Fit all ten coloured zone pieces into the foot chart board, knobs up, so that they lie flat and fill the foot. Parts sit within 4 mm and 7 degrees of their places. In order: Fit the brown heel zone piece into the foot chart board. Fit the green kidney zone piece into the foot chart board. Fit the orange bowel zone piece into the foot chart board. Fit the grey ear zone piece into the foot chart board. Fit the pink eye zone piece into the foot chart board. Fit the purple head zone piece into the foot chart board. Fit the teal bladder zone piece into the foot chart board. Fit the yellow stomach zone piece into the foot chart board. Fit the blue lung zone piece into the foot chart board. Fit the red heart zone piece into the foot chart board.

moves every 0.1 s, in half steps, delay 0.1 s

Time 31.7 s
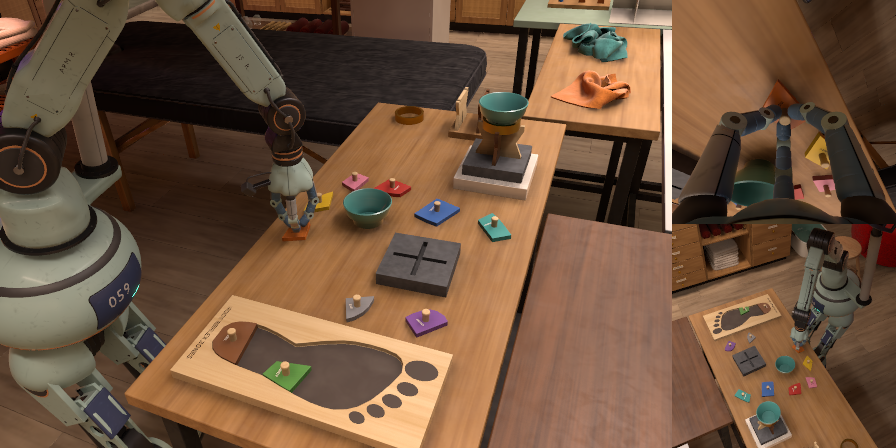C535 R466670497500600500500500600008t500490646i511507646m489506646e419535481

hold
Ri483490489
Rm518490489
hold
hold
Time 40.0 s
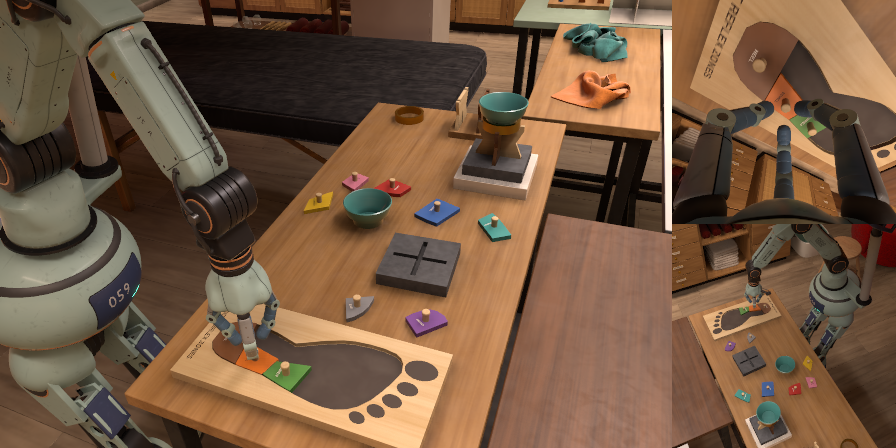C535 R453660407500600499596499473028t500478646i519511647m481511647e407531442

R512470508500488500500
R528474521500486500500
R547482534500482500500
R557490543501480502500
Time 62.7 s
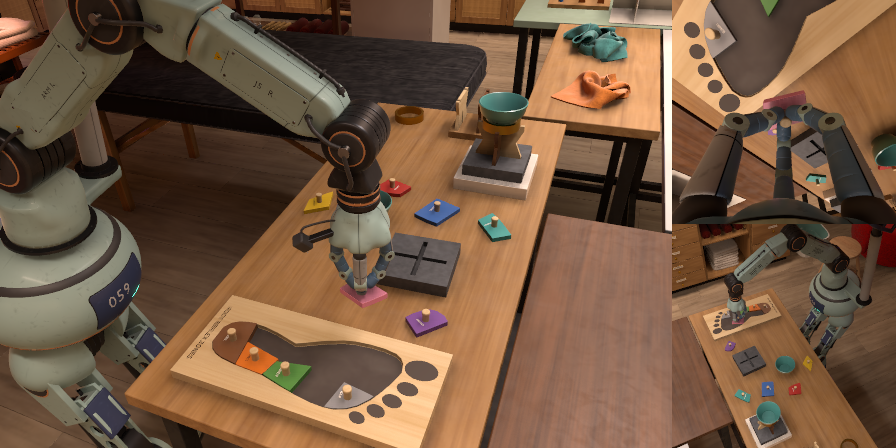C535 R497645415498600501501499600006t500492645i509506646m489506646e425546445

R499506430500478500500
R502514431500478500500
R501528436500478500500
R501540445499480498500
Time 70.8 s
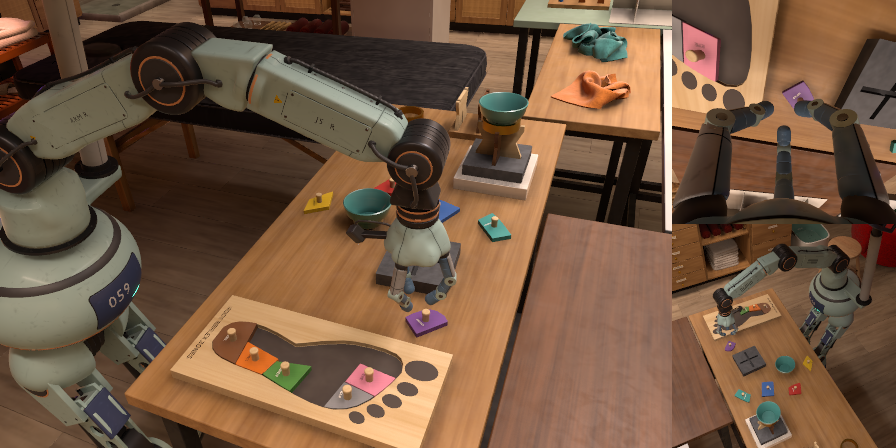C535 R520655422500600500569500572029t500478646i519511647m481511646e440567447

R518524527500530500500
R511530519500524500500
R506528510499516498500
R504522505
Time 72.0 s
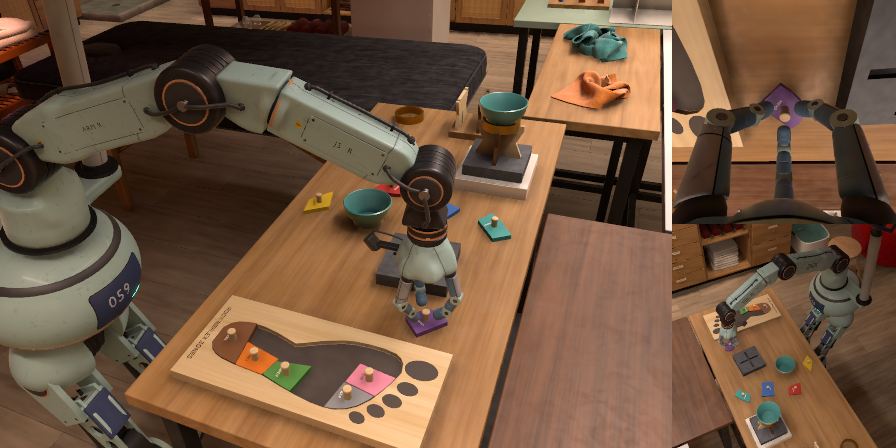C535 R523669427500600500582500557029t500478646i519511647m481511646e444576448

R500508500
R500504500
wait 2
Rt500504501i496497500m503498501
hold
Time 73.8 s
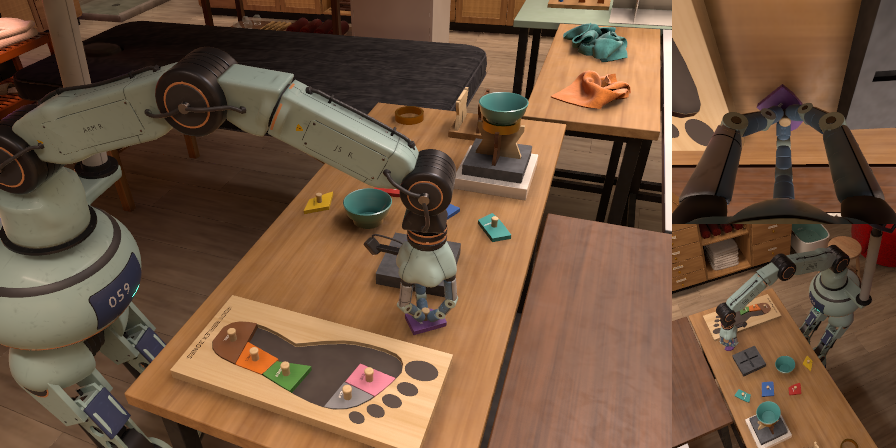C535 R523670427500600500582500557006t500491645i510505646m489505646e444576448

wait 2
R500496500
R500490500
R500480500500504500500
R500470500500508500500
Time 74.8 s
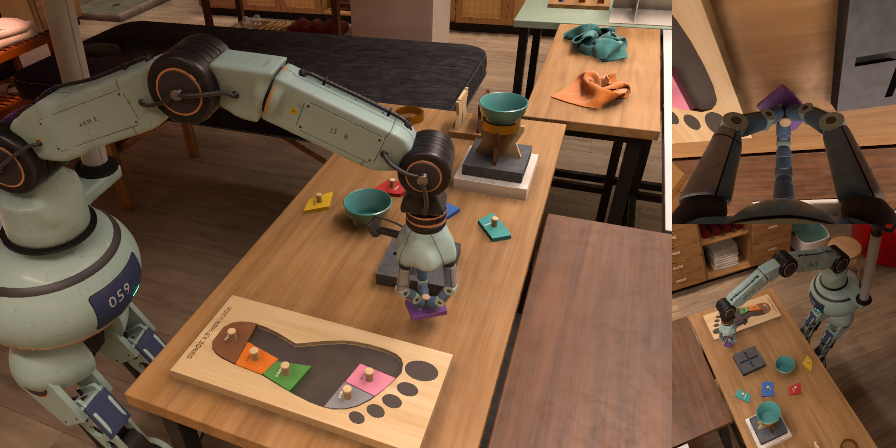C535 R522659427501600499589500545006t500491645i510505646m489506646e442569449

R476474468499532498500
R469488463499530498500
R468496462499530498500i480491487m521491486
R467498460499532498500
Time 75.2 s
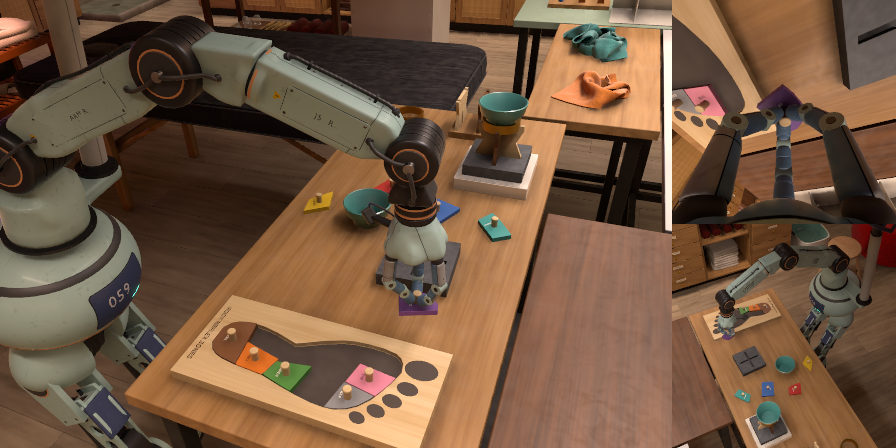C535 R516655420501600498597499523006t500491645i510505646m489506646e437562446

R467500460500532500500
R467500457500530500500
R467502457499530498500
R467504460499532498500
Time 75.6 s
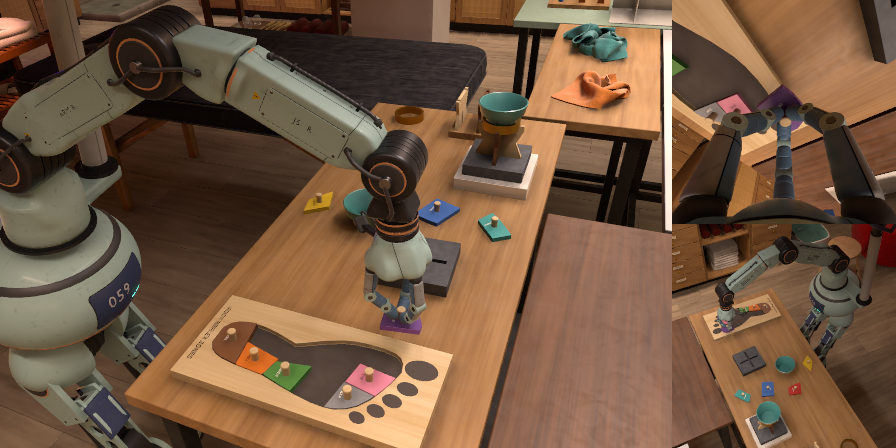C535 R509655410502600498600498499006t500491645i510505646m490506646e433558442

R471516469499530498500
R479528476499528498500
R487534485499520498500
R494532492500510500500
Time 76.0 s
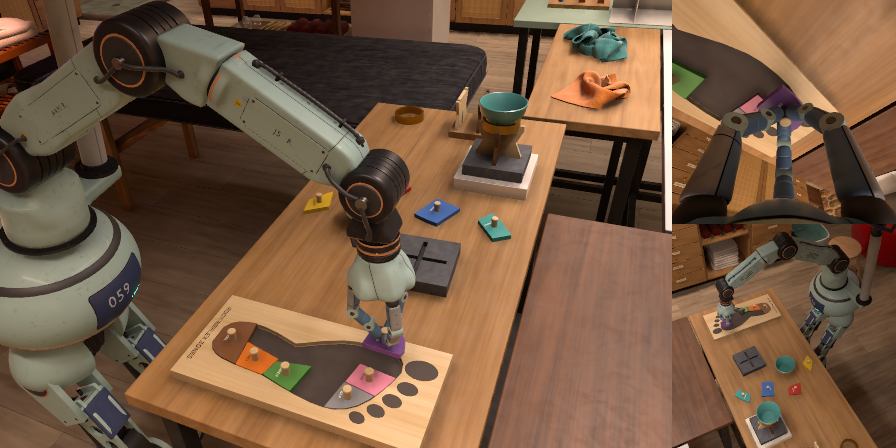C535 R504659404503600496597497478006t500491645i510506646m490506646e432558439

R497524497500504500500
R499514498
R500506500
hold
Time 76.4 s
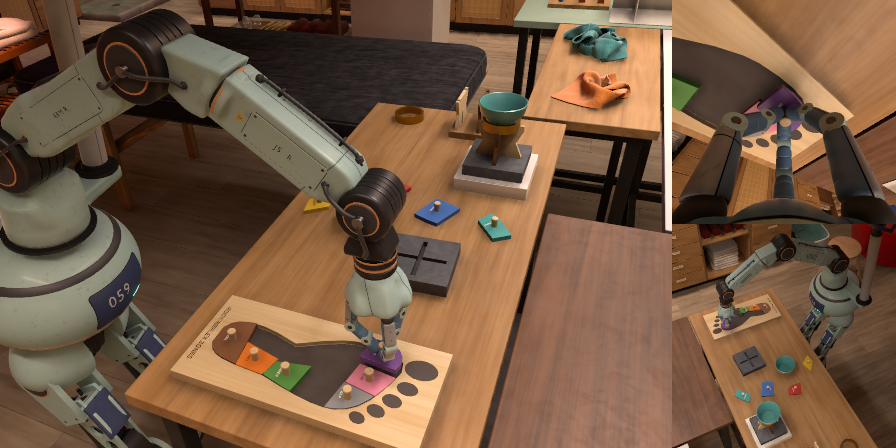C535 R503664403503600496597496474006t500491645i510506646m490506646e433559438

hold
hold
R500502500
R497504500502502499500t500512493i479492487
R497508500
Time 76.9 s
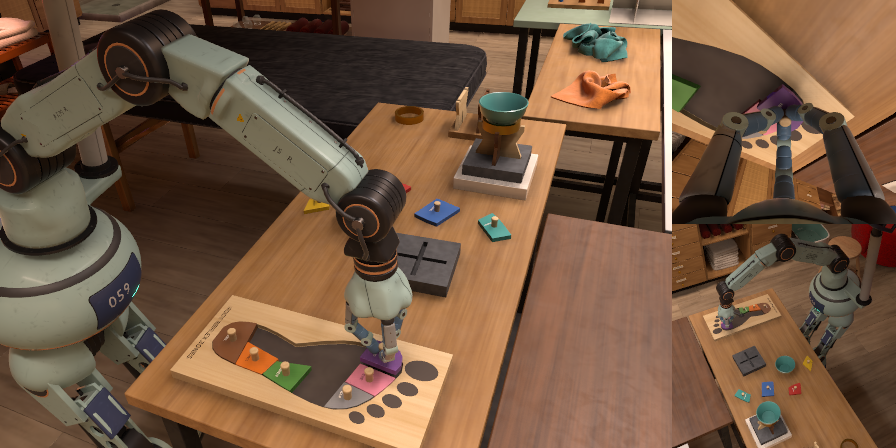C535 R503664403503600497596496474006t500491645i510506646m489506646e433559438

R500508500
R501510502
R501510502
R502510499
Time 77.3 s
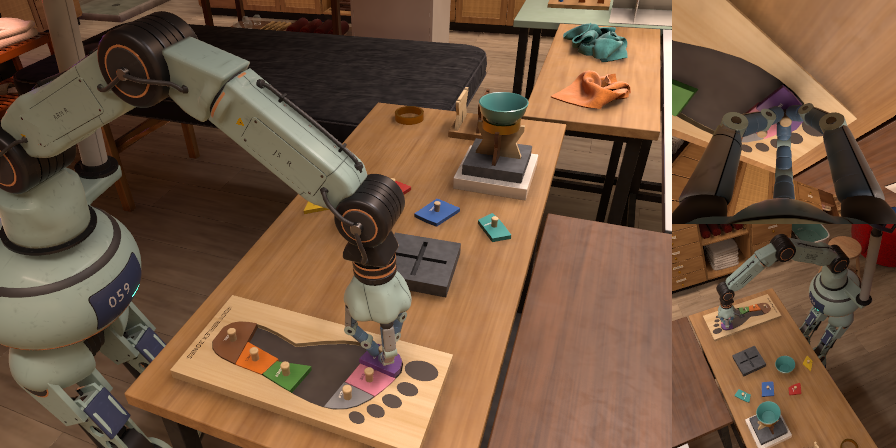C535 R503666404503600497596496474006t500491645i510506646m489506646e433560438

R502508499
R502502499
R500502500
hold
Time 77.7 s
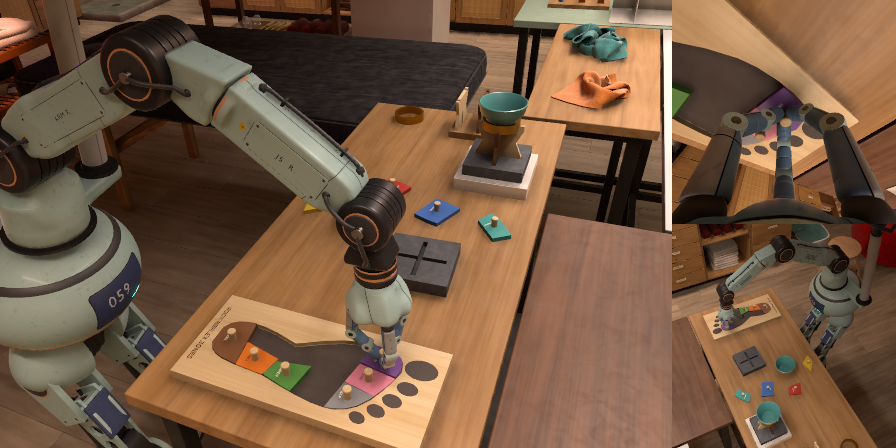C535 R503667403503600497596496474006t500491645i510506646m489506646e434561438

hold
Rm522492487
hold
hold
R500502500503498497500
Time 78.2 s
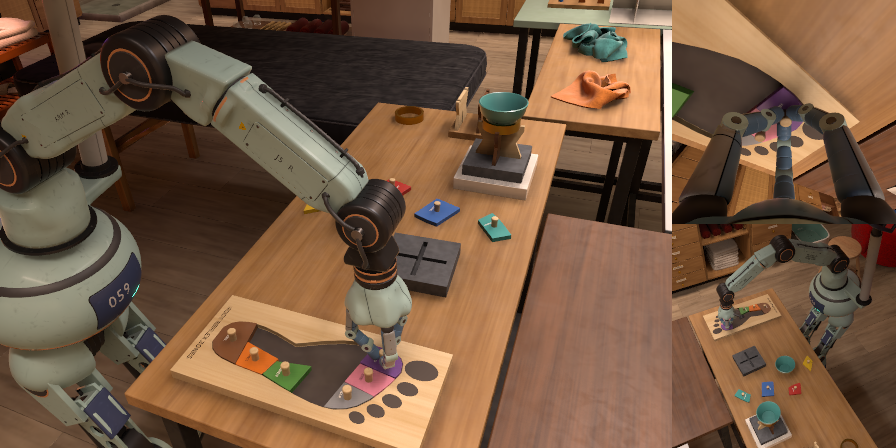C535 R503667403503600497596496474006t500491645i510506646m489506646e434561438

R500502500505494496500
hold
R500500500502498499500
hold
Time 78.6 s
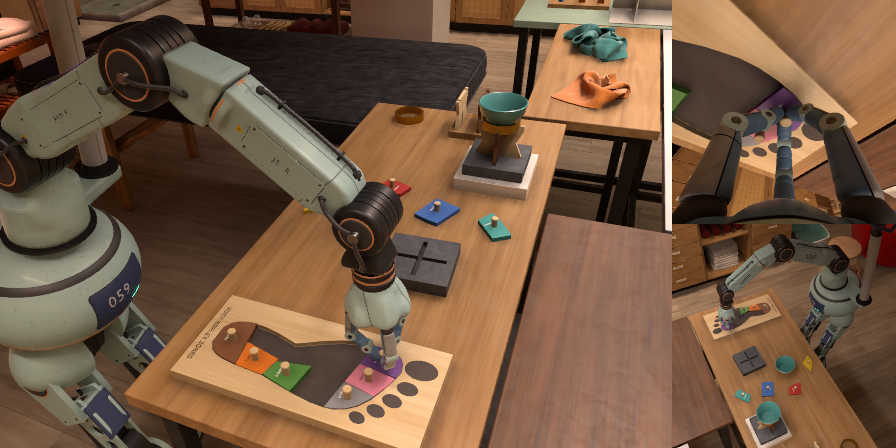C535 R503667403505600499597495476006t500491645i510506646m489506646e433561437

hold
Rt500508496i484493491m517493491
Rt500503498i494498497m506498497
Rt500499500i501501500m499500500
Rt500497500i503502500m497502500
Rt500495500i504502500m496503500
Rt500489501i508504500m492505500
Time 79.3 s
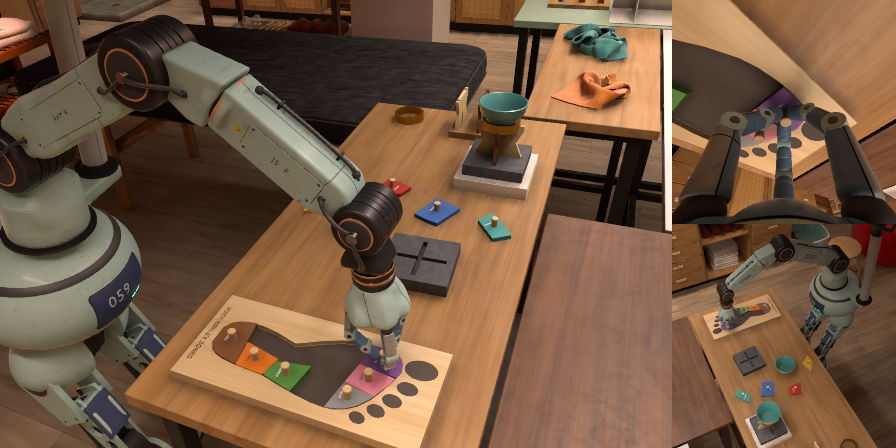C535 R503667403505600499597495476011t500489645i512508646m487508647e433561437

Rm494503500
Ri505502500m496502500
hold
hold
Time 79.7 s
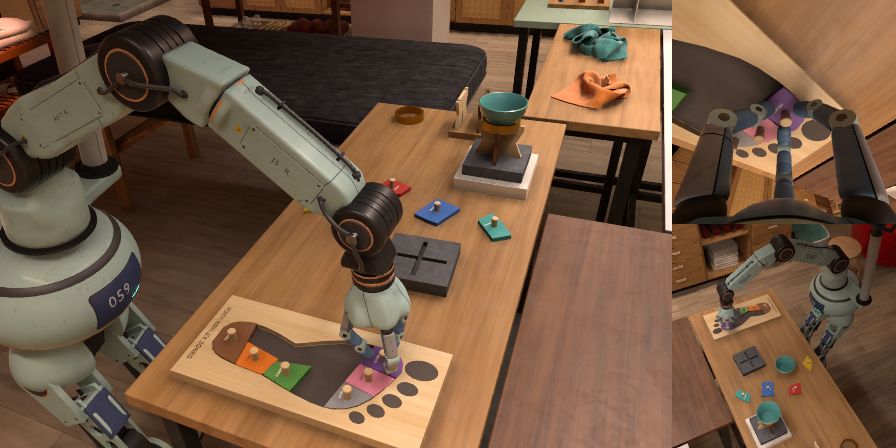C535 R503668403505600499597495476028t500478646i519511646m481511646e433561437

R500498500
R500492500
R501484502
R500470500
R500456500
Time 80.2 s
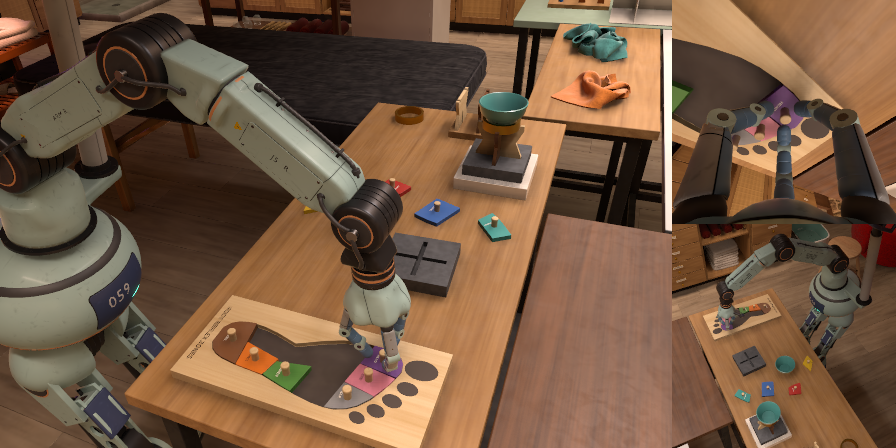C535 R504665404505600499597495476028t500478646i519511646m481511646e432559438

R500444500
R500442500
R500452500
R500466500
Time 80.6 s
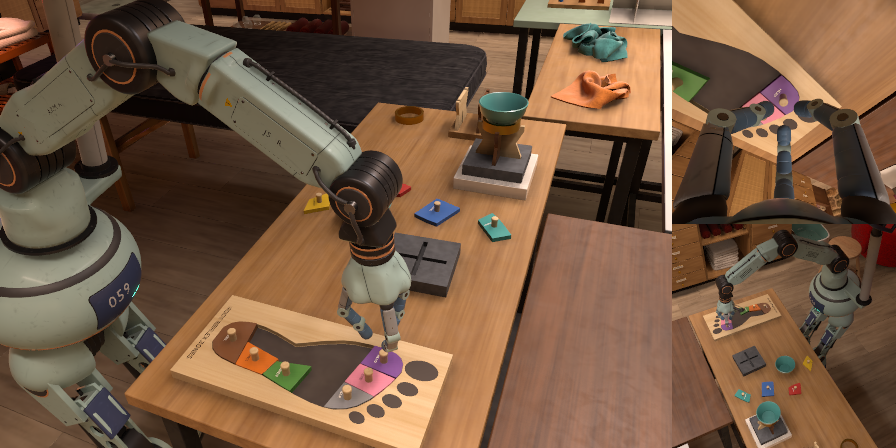C535 R504653403506600499597494476028t500478646i519511646m481511646e429554439

R500482500
hold
hold
hold
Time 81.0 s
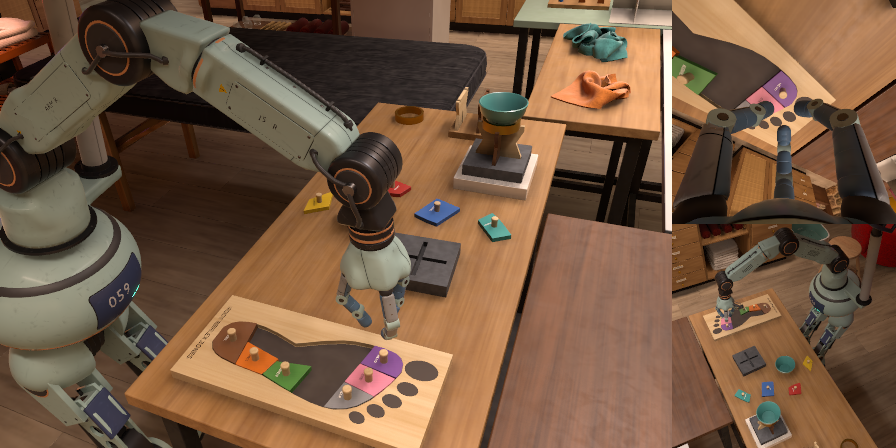C535 R504650404505600499597495476028t500478646i519511646m481511646e429553439

B501501500
B504506500
B508512500
B512518501
B515523501
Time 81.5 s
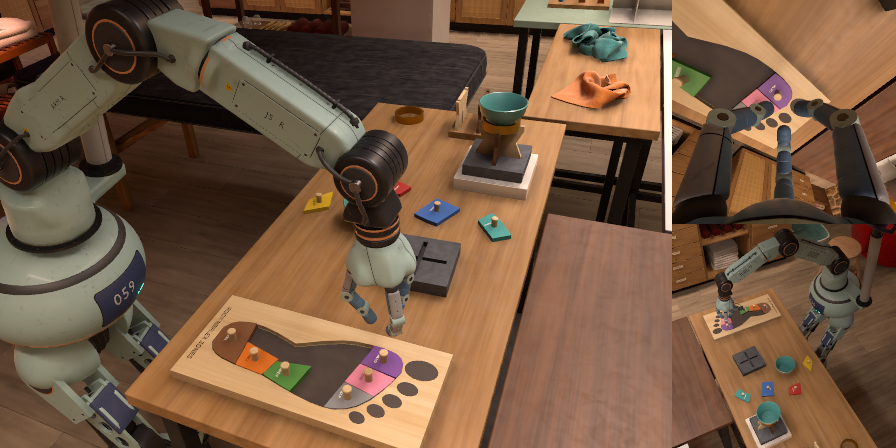C535 R508650407505600500597495476028t500478646i519511646m481511646e433553443

B518528501
B521532500
B522533500
B523535501
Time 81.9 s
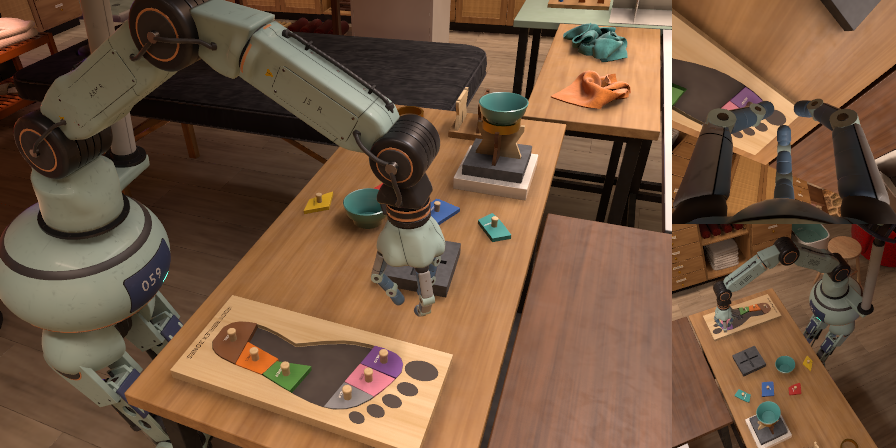C535 R520650417505600499597495477028t500478646i519511646m481511646e445553453

B523535501
B523534501
B521532501
B519528501
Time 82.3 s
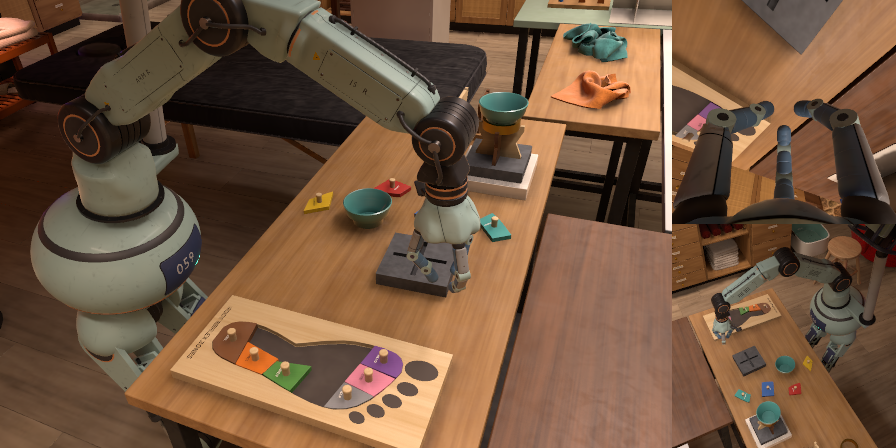C535 R535650429505600499597495477028t500478646i519511646m481511646e459553464

B516524500
B513519500
B509513500
B505507501
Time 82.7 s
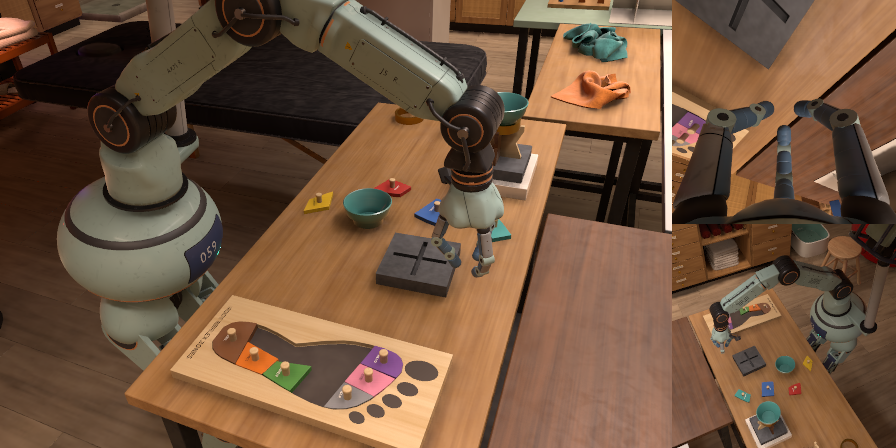C535 R544650436505600499597495477028t500478646i519511646m481511646e468553470

hold
hold
hold
hold
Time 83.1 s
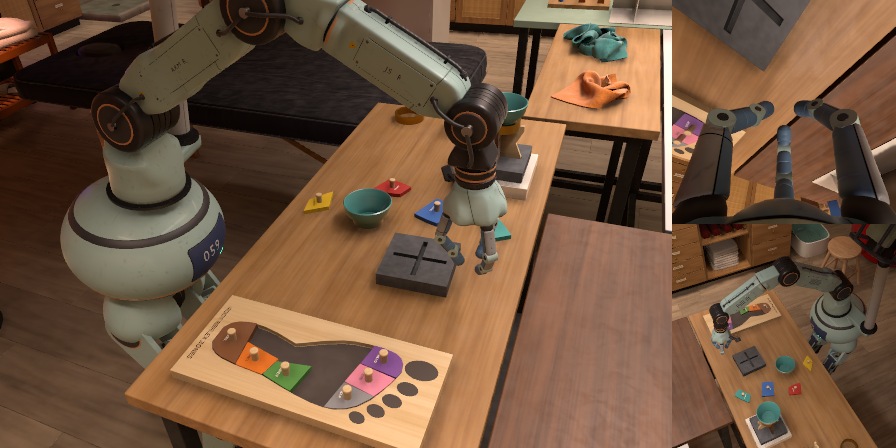C535 R543650436505600499597495477028t500478646i519511646m481511646e468553471

hold
R503500503500502500500
R505500509500504500500
R508502519500508500500
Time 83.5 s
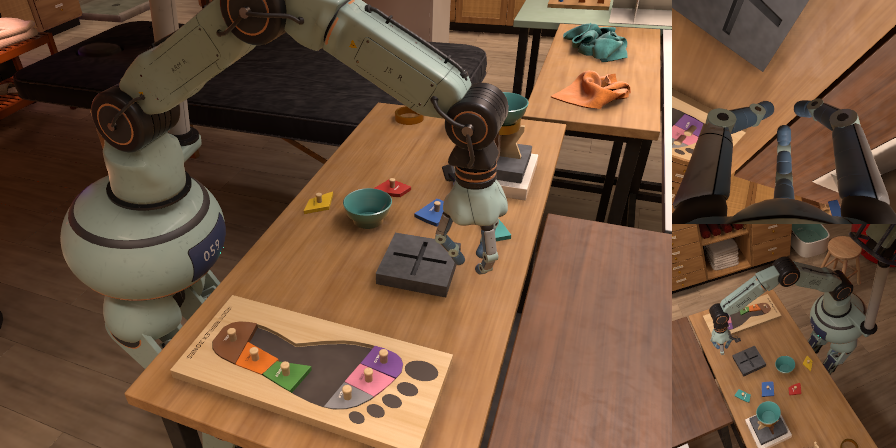C535 R544650437505600499597495476028t500478646i519511646m481511646e468553471

R512502529500512500500
R515500542501516502500
R521500553501520502500
R525502558501524502500
